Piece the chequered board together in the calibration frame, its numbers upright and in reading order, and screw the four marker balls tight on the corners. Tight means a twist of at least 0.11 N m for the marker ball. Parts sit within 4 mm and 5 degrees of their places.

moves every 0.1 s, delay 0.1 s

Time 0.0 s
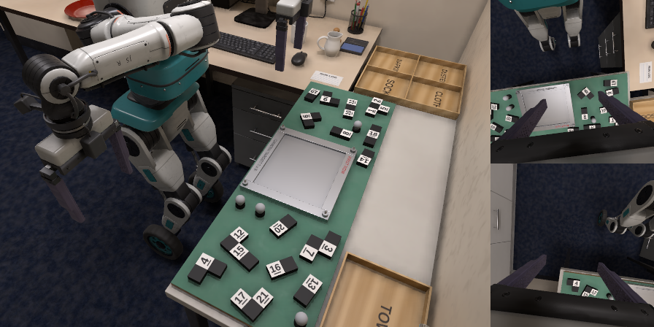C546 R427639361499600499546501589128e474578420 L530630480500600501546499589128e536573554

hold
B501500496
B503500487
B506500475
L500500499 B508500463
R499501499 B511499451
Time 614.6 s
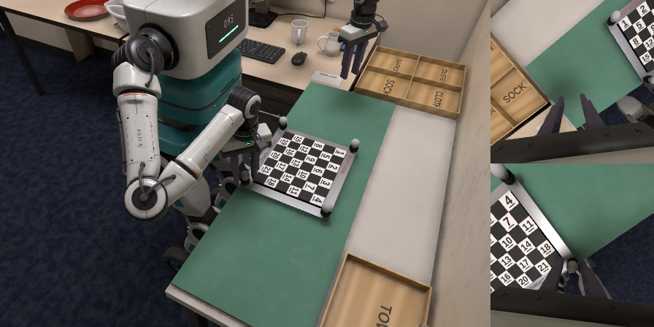C546 R498686413502600500407502464041e448642360 L587663509500600499416500445040e557605577

R500500500500470500500
R500500500500470500500
R500500500500470499500
R500500500500470499500
R500500500500470500500
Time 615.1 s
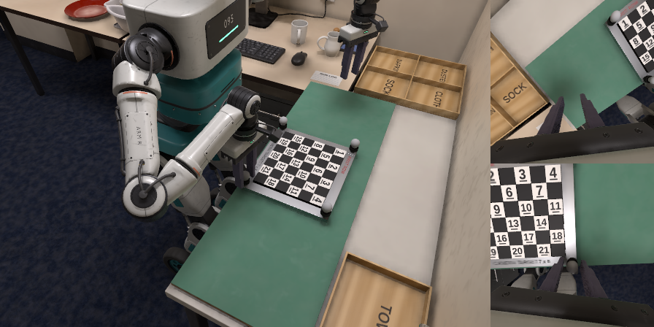C546 R497686413502600501442502419041e449638358 L587663509500600499416500445040e557605577

R500500500500470500500
R500500500500470500500
R500500500500470500500
R500500500500470500500
R500500500500470500500
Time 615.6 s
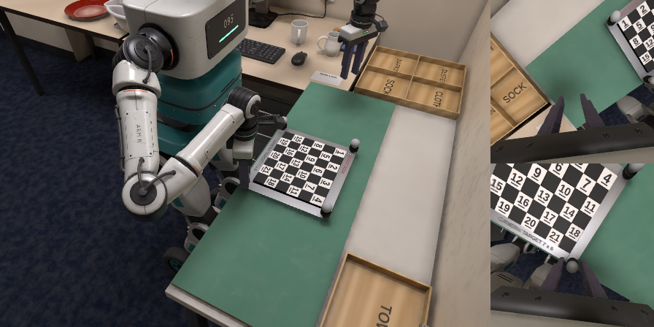C546 R497686412501600502502502400041e449635356 L587663509500600499416500445040e557605577

R500500500500470500500
R500500500500470500500
R500500500500470500500
R500500500500470500500
R500500500500470500500
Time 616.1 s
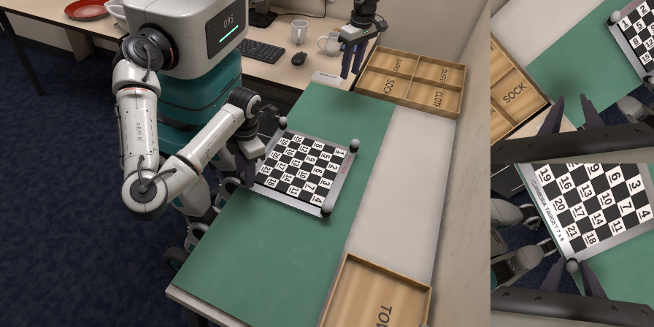C546 R497686412500600502552501415041e450633355 L587663509500600499416500445040e557605577

R500500500500470500500
R500500500500470500500
R500500500500470500500
R500500500500470500500
R500500500500470500500
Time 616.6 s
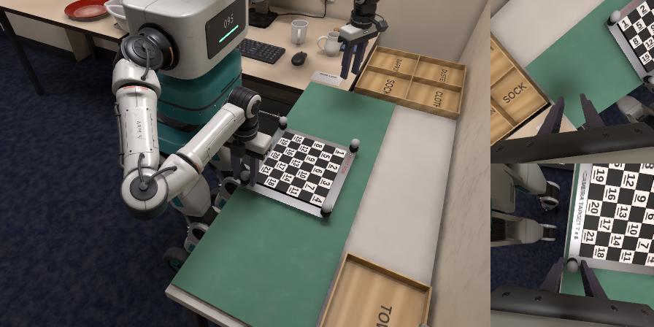C546 R497686411499600501590501457041e450630355 L587663509500600499416500445040e557605577

R500500500500470500500
R500500500500477500500
R500500500500489500500
hold
hold
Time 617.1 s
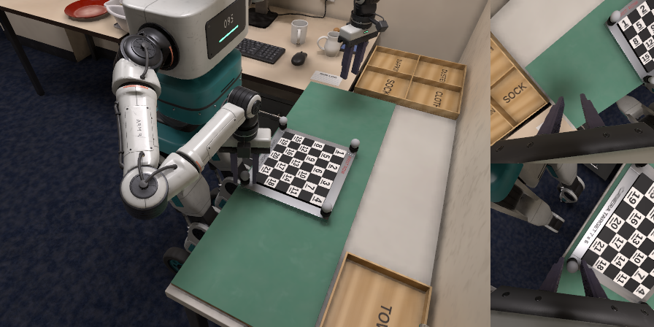C546 R497686411499600501600501494041e451629354 L587663509500600499416500445040e557605577

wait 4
R500500500500500500496
hold
hold
hold
R500500500500500500496
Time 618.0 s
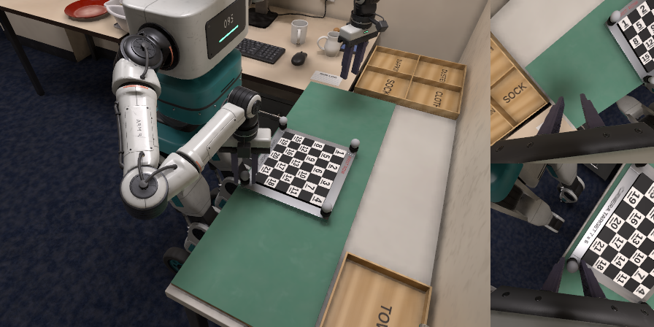C546 R497686411499600501600501494037e451629354 L587663509500600499416500445040e557605577

hold
R500500500500500500496
hold
R500500500500500500496
hold
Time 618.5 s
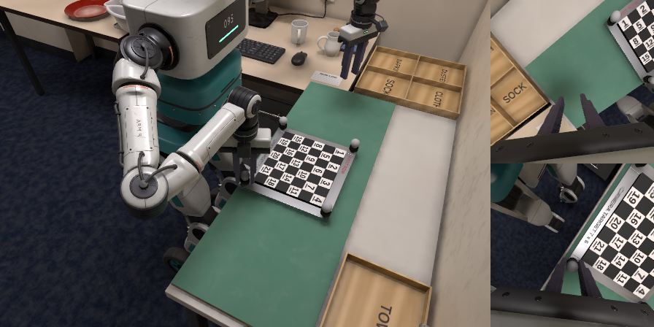C546 R498686411499600501600501494026e451629354 L587663509500600499416500445040e557605577

R500500500500500500496
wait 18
R500500500500504500500
R500500500500510500500
R500500500500514500500
R500500500500515500500
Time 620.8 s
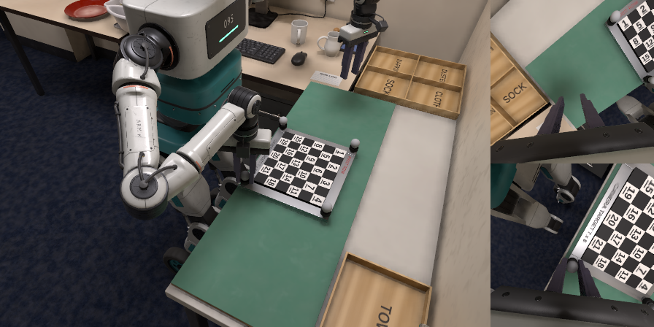C546 R497686411499600501598501481026e451629354 L587663509500600499416500445040e557605577

R500500500500515500500
R500500500500515500500
R500500500500515500500
R500500499500515500500
R500500499500515500500
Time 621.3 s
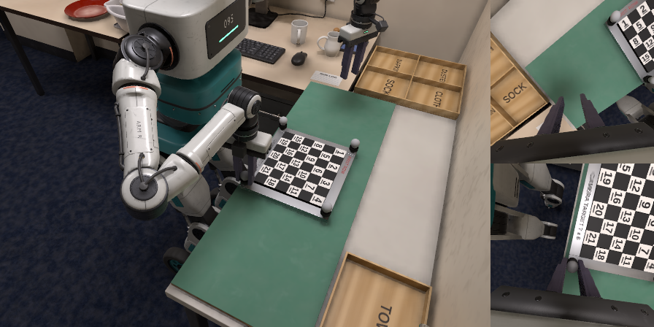C546 R497686411499600501589501454026e450630355 L587663509500600499416500445040e557605577

R500500499500515500500
R500500500500515500500
R500500500500515500500
R500500500500515500500
R500500500500515500500
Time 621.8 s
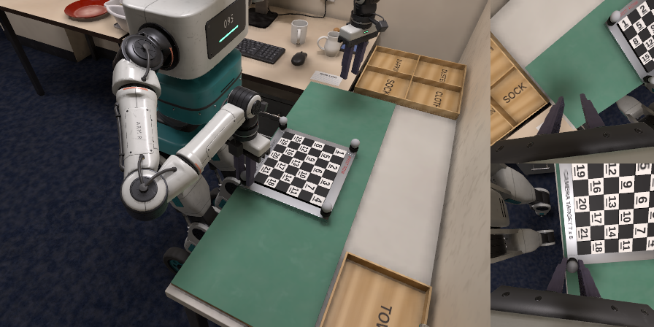C546 R497686411500600501572501430026e450632355 L587663509500600499416500445040e557605577

R500500500500515500500
R500500500500515500500
R500500500500514500500
R500500500500514500500
R500500500500512500500
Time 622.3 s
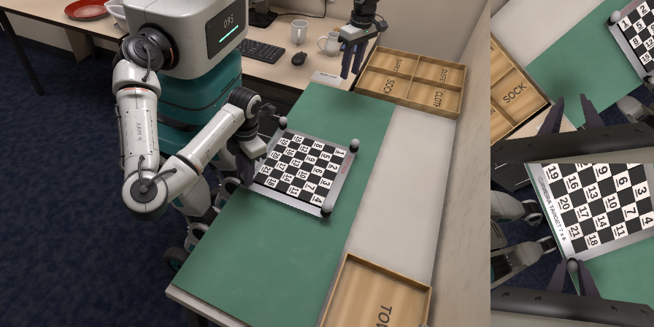C546 R497686412500600501552501414026e450633356 L587663509500600499416500445040e557605577

hold
hold
hold
R500500500500509500500
R500500500501525500500
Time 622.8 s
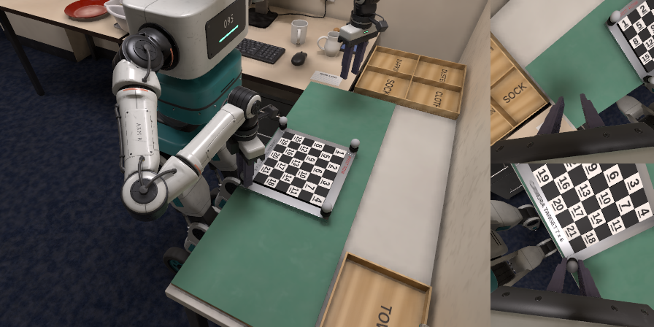C546 R497686412500600501540501408026e450634356 L587663509500600499416500445040e557605577

R500500500501536500500
R500500500500539500500
R500500500500539500500
R500500500500539500500
R500500500500539500500
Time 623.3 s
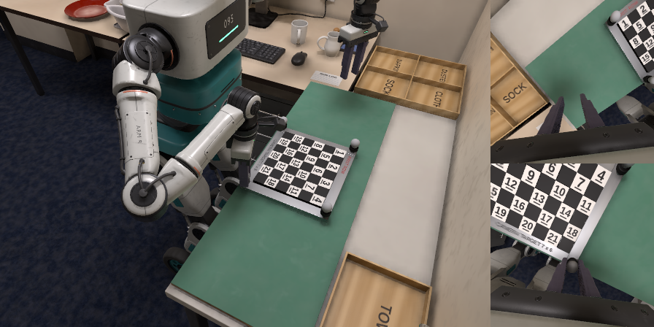C546 R497686412501600501476502403026e449637357 L587663509500600499416499445040e557605577

R500500500501539500500
R500500500501540500500
R500500500500540500500
R500500500500539500500
R500500500500539500500
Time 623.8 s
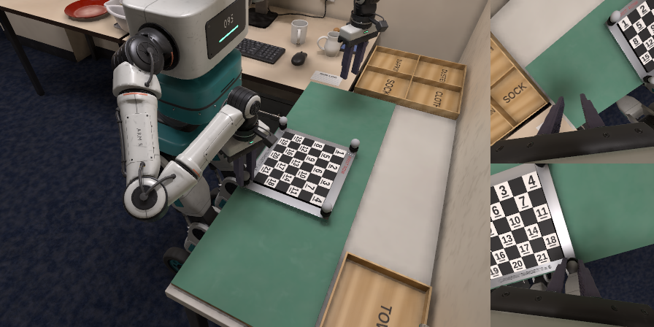C546 R498686413502600500412502452026e448642360 L587663509500600499416499445040e557605577

R500500500500539500500
R500500500501539500500
R500500500500539500500
R500500500500531500500
R500500500500515500500
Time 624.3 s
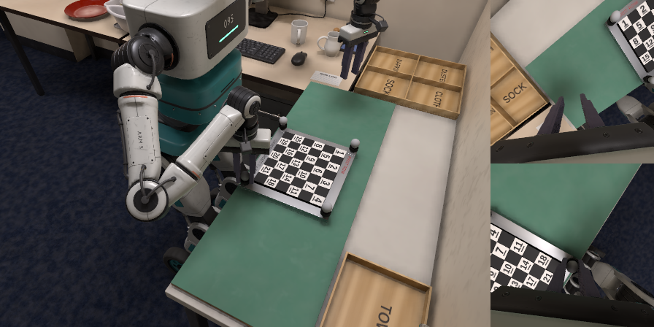C546 R498686413502600499402502520026e447647364 L587663509500600499416500445040e557605577

hold
hold
R500500500500500500515
hold
hold
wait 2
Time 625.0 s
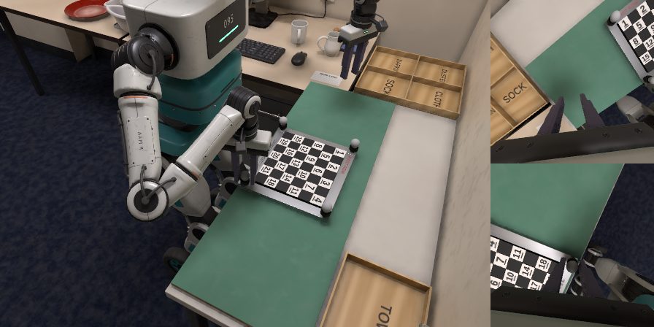C546 R499686413502600499403502524041e447647364 L587663509500600499416500445040e557605577

hold
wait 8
R500500500500493500500
R500500500500481500500
R500500500500472500500
R500500500500470500500
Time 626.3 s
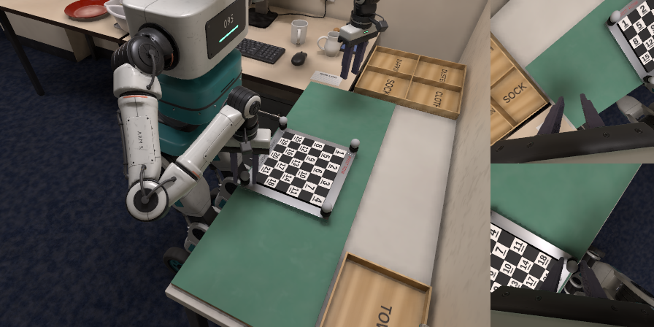C546 R498686413502600500400502504041e447646363 L587663509500600499416500445040e557605577

R500500500500470500500
R500500500500470500500
R500500500500470500500
R501500500500470499500
R500500500500470499500
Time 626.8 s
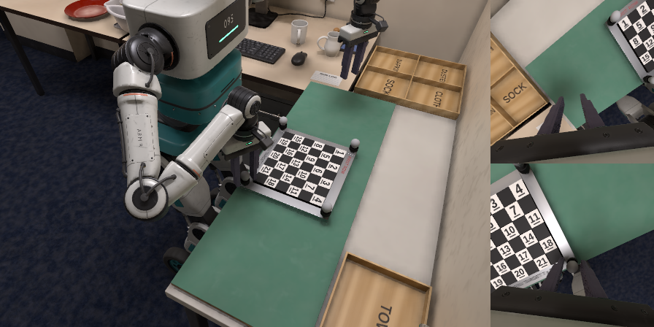C546 R498686413502600500417502444041e448641360 L587663509500600499416500445040e557605577

R500500500500470500500
R500500499500470500500
R500500499500470500500
R500499500500470500500
R500500501500470500500
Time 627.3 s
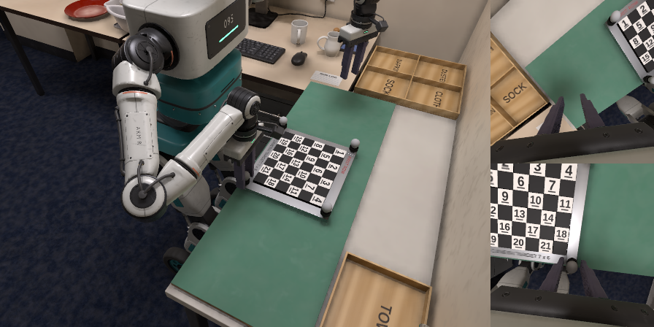C546 R497686412502600501462502408041e448638358 L586663509500600499416500445040e557605577

R500500501500470500500
R500500500500470500500
R500500500500470500500
R500500500500470500500
R500500500500470500500
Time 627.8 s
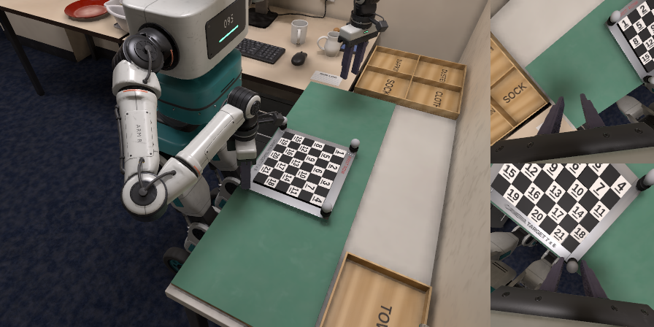C546 R497686412501600502519501402041e449635356 L587663509500600499416500445040e557605577

R500500500500470500500
R500500500500470500500
R500500500500470500500
R500500499500470500500
R500500499500470500500
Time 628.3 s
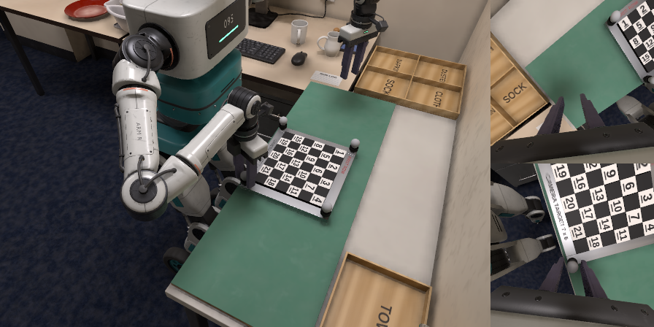C546 R497686411500600502570501428041e450632355 L587663509500600499416500445040e557605577

R500500500500470500500
R500500501500470500500
R500500501500470500500
R500500500500477500500
R500500500500489500500
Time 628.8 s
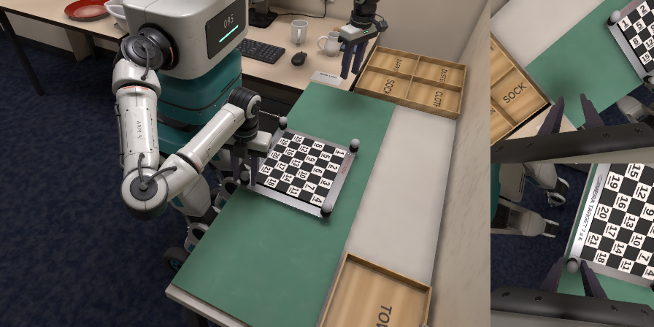C546 R497686411499600501597501474041e450630354 L587663509500600499416500445040e557605577

R500500500
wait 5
R500500500500500500496
hold
hold
hold
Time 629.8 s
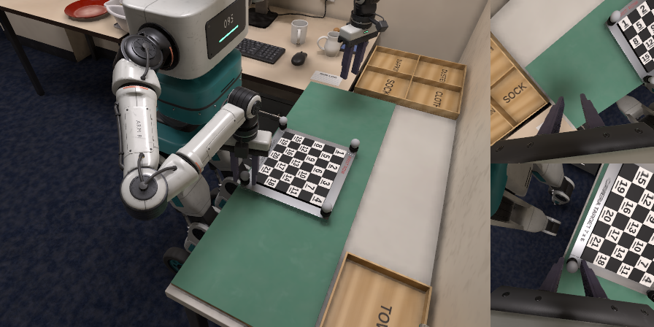C546 R497686411499600501597501477040e450630354 L587663509500600499416500445040e557605577

R500500500500500500496
hold
R500500500500500500496
hold
R500500500500500500496
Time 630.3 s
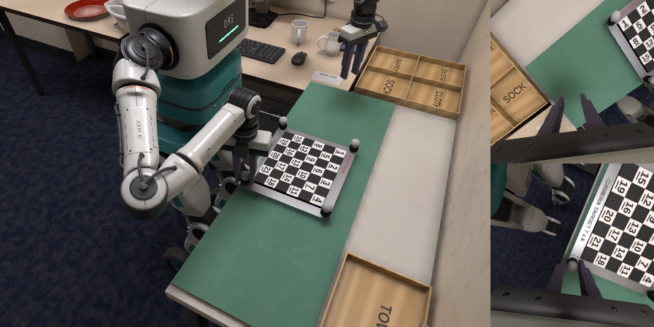C546 R497686411499600501597501477029e450630354 L587663509500600499416500445040e557605577

hold
R500500500500500500496
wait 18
R500500500500509500500
R500500500501525500500
R500500500501536500500
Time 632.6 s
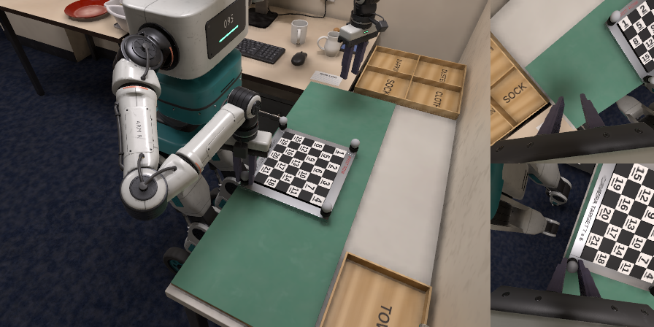C546 R497686411499600502592501460026e450631355 L587663509500600499416500445040e557605577

R500500500500539500500
R500500500500539500500
R500500500500539500500
R500500500500539500500
R500500500501538500500
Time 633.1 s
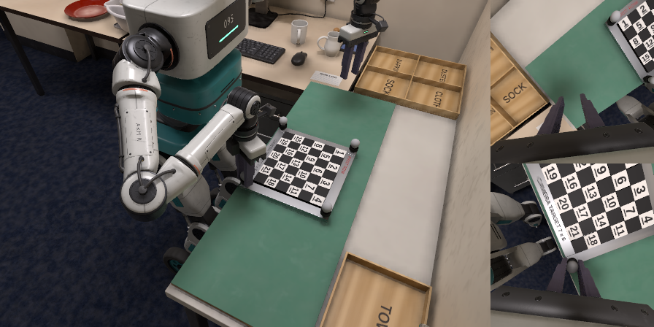C546 R497686412501600502546501411026e449633356 L587663509500600499416500445040e557605577

R500500500501538500500
R500500500500539500500
R500500500500539500500
R500500500501539500500
R500500500501539500500
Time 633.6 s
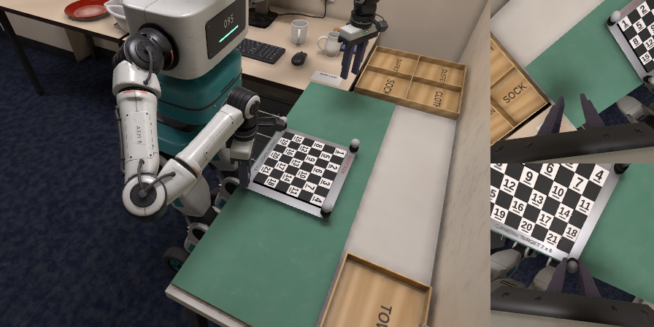C546 R497686412502600501474502403026e449637358 L587663509500600499416499445040e557605577

R500500500501539500500
R500500500501539500500
R500500500500539500500
R500500500500539500500
R500500500501539500500
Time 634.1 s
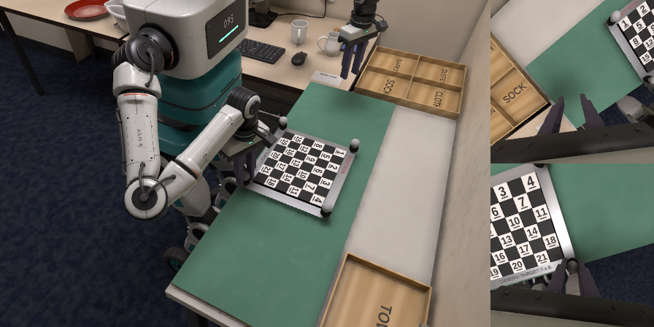C546 R498686413502600500412502453026e448643361 L587663509500600499416500445040e557605577

R500500500501539500500
R500500500500539500500
R500500500500539500500
R500500500500530500500
R500500500500514500500
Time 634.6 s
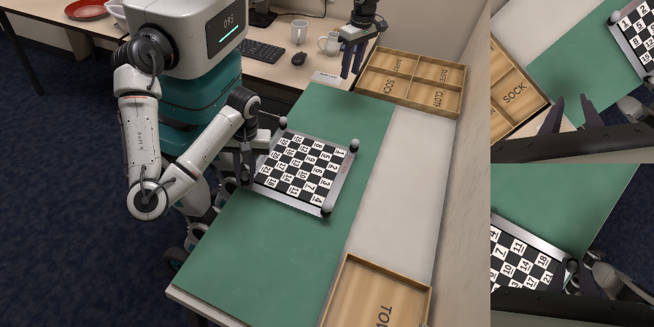C546 R498686413502600499401502517026e447647364 L587663509500600499416500445040e557605577

hold
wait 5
R500500500500500500515
hold
hold
hold
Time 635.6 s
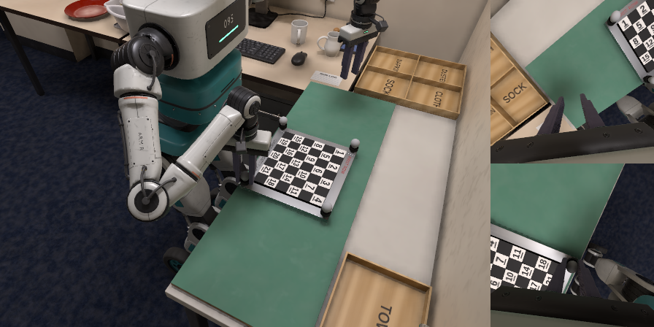C546 R499686413502600499403502523041e447648364 L587663509500600499416500445040e557605577

hold
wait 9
R500500500500497500500
R500500500500486500500
R500500500500475500500
R500500500500470500500
